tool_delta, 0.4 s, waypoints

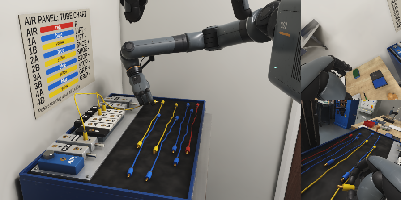R 4 412 1050, 39 92 9, 4 9 -100, 1, tips 17 33 107, 25 57 109, 6 44 68, -13 41 61. L 42 11 321, 0 100 0, 100 0 -1, 96, tips 17 13 122, 29 -106 123, 6 -107 125, -18 -107 121. Base. Camera 453, 0 35 94, 100 0 0

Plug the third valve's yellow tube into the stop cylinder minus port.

R506487449490485515500t500503499i500496499m500500500r500500499 L500500500 B500500500
